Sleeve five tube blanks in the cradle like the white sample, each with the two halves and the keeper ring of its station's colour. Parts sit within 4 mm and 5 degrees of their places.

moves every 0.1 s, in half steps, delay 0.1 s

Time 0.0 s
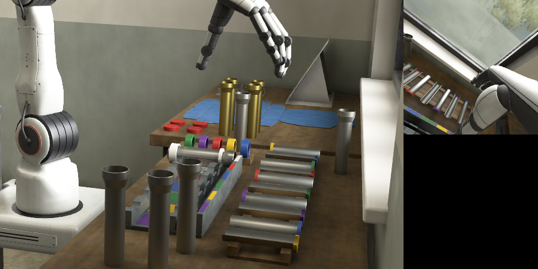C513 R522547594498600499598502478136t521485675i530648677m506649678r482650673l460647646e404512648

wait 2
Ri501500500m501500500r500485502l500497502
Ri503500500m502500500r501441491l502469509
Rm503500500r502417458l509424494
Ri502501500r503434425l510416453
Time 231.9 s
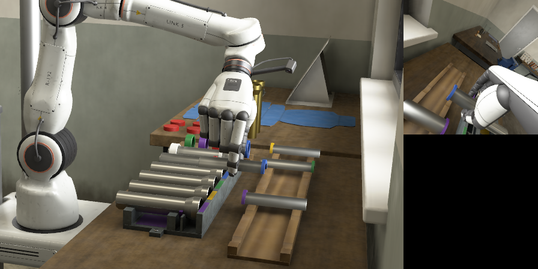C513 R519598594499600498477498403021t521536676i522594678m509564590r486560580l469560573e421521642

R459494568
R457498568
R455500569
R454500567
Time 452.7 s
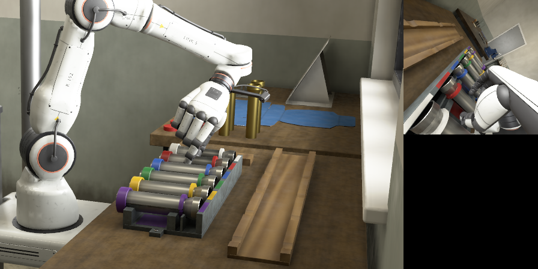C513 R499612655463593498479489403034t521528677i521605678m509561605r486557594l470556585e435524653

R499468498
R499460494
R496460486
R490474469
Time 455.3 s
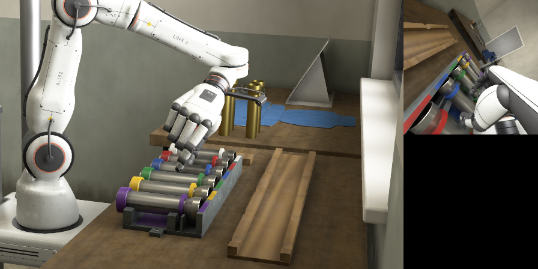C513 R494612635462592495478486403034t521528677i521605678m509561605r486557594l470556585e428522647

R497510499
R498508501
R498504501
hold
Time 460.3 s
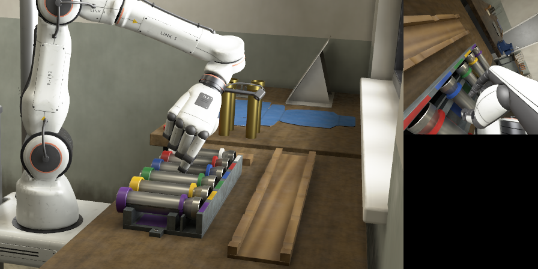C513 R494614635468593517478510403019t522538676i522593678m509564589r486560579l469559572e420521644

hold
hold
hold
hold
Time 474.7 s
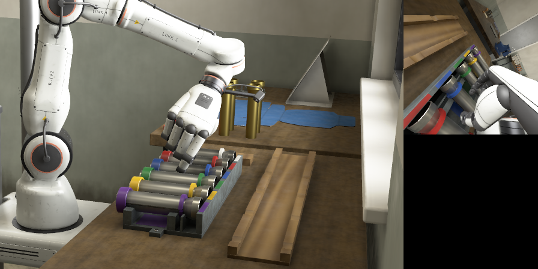C513 R494614635466593514478507403032t521529677i521605679m509561602r486557592l469556581e420521644

Rm500500503l501500502
Rr500500501
Rm500501501l500499501
Rl500499501
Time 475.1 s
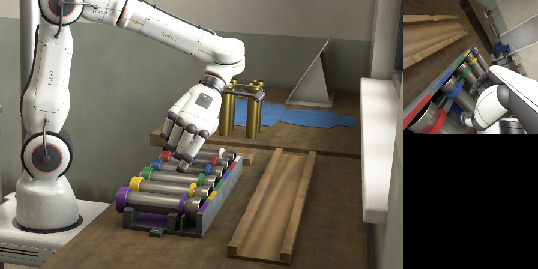C513 R494614635466593514478507403032t521529677i522605678m509561605r486557593l470556584e420521644

hold
hold
hold
hold
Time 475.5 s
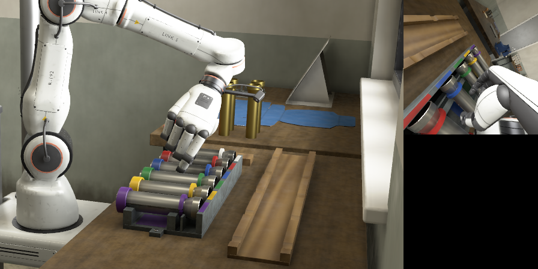C513 R494614635466593514478507403033t521529677i522605678m509562606r486557594l470555584e420521644

hold
hold
hold
hold
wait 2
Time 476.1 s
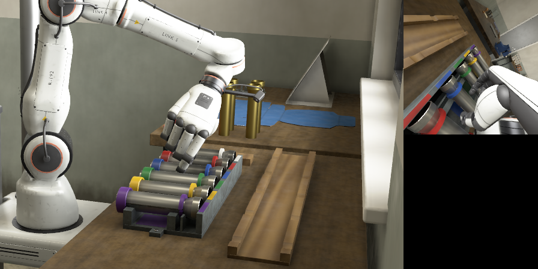C513 R494614635466593514478507403033t521529677i522605678m509562606r486557594l470555584e420521644

hold
hold
hold
hold
hold
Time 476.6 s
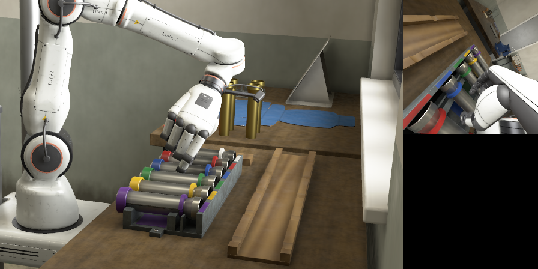C513 R494614635466593514478507403033t521529677i522605678m509562606r486557594l470555584e420521644

hold
hold
hold
hold
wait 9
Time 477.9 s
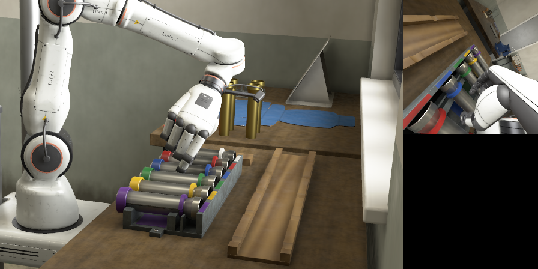C513 R494614635466593514478507403033t521529677i522605678m509562606r486557594l470555584e420521644

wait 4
R497500499498500501500
R498500501496500500500
R499500503492500502500
R499498503486500504500
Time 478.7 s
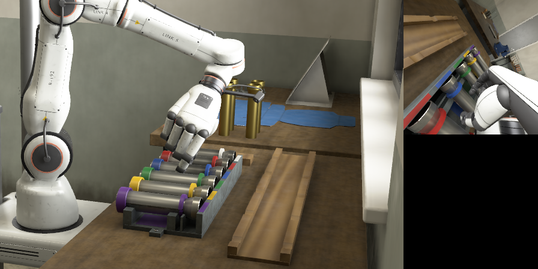C513 R494614635466593511478503402033t521529677i522605678m509562606r486557594l470555584e421521645

R501498502484500503500
R502500504482500504500
R500502504485500505500
R499500503488500503500
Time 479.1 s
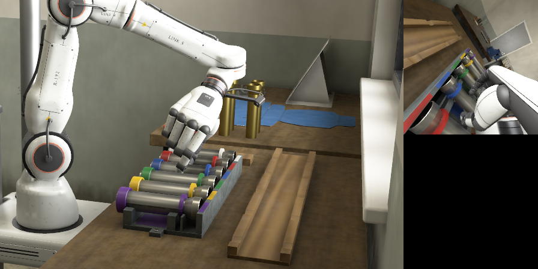C513 R494614635463593499479490403033t521529677i522605678m509562606r486557594l470555584e426522647

R498500501493500503500
hold
hold
R499498498
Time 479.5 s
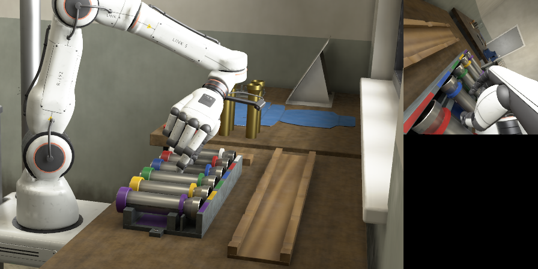C513 R494614636462592496479487403033t521529677i522605678m509562606r486557594l470555584e428522647

hold
Rt501506500i500496500
hold
Rt501505500i500496500
Rt500504500i500496500
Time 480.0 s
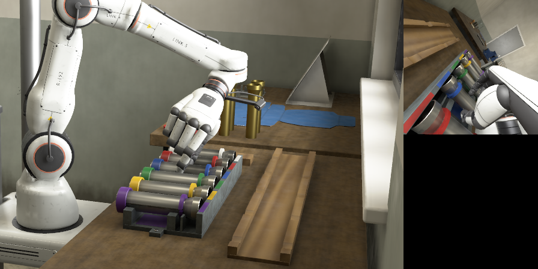C513 R494614636462592496479487403025t522535677i522601678m509562606r486557594l470555584e428522647

Rt500504500i500496500
Rt500499500i500496500
Ri500496500
Ri500496500
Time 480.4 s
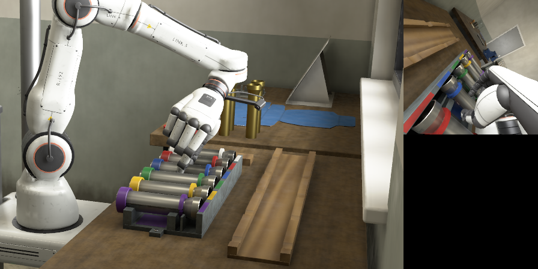C513 R494614636462592496479487403023t521535677i522597678m509562606r486557594l470555584e428522647

Ri499496500
Ri499496500
Rt500506499i500496499m500500499
Rt500512498i501491498m500500496r500500496l501501497
Rt501516496i502486496m500499495l501501496
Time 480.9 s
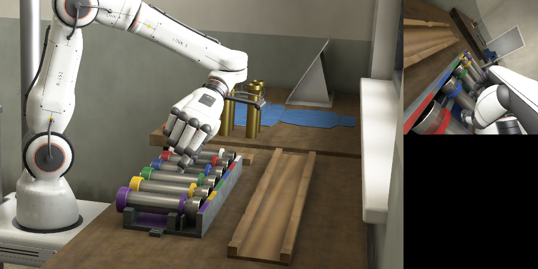C513 R494614635462592496479487403021t521536677i522594678m509562605r486557593l470555584e428522647

Rm500500495r500500496
Rt501516497i502485496m500500495r500500496l501501496
Rm500500496r500500496
Rm500500496r500501496l500501497
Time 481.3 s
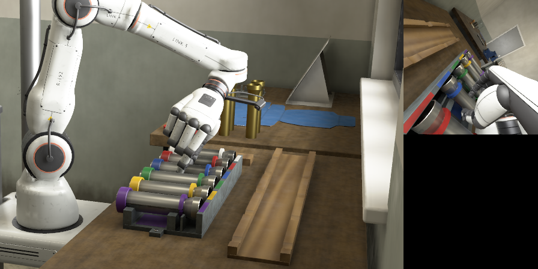C513 R494614636462592496479487403019t521537677i522593678m509562598r486557587l470557579e428522647

Rm500500496r500501496l500501497
Rm500500496r499501496l500501497
R499500498504500498500m500500496r499501496l500501497
R498500496507500497500
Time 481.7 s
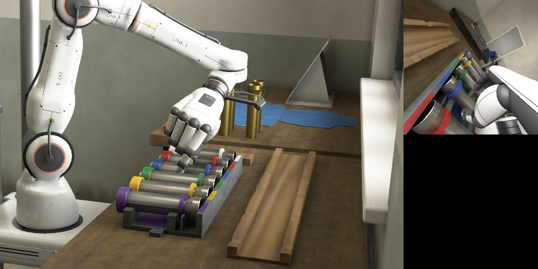C513 R494614636462592496479487403019t521538677i522594678m509562593r486558583l470558575e427522647

R497498495512500497500m500501497r500502498l500501498
R497500495514498496500
R496500495514498496500
R496500495514500496500m500501500r499502499
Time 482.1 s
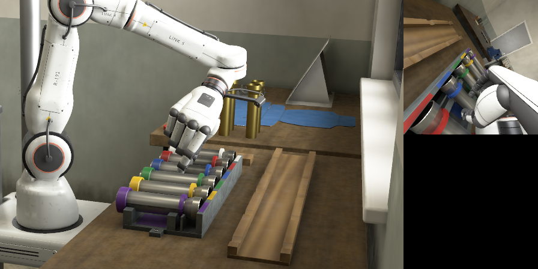C513 R494614635464593504479496402019t521538677i521593678m509563589r486560580l469560572e423522645

R497500495514500496500
R497500493514500496500
R497500495510500498500
hold
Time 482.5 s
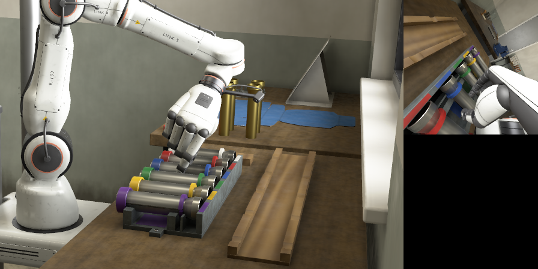C513 R494614635467593514479507402020t521537677i521593678m509564589r485561580l469560572e420521644

R499500498502500499500
hold
hold
hold
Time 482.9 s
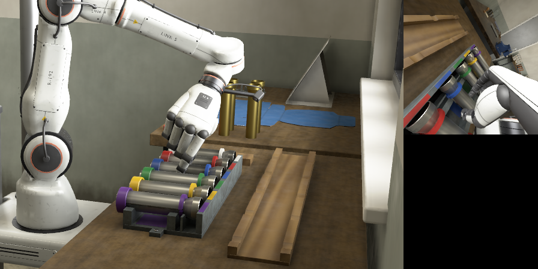C513 R494614635467593515479508403020t521537677i521593678m509564589r485561580l469560572e420521644

R499500498502500499500
R499500498504500498500
hold
hold
hold
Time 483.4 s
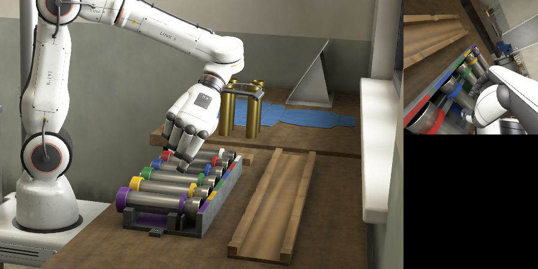C513 R494614635467593516479509403020t521537677i521593678m509564589r485561580l469560572e419521644

Rt501514496i502488497
Rt501512497i502490498
Rt501510497i501492498
Rt501509498i501493498
Rt501508499i501494499
Rt501507499
Rt500506499i500495499m500500501r500500501l501499501
Rt500505499i500496499m500500503r500499502l501499502
Ri500497499m500499504r500498503l501499503
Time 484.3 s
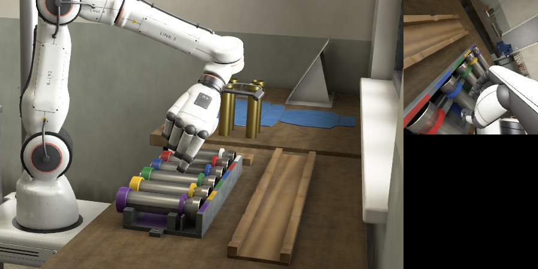C513 R494614635467593516479509403021t521537677i521594678m509564590r485561580l469559573e419521644

Rt500504499m500499505r500498504l501499503
R497500499m500499504r500499504l501499503
Rt500503499i500497500m499500504r500499503l501499503
Rm499500503r500499503l501499503
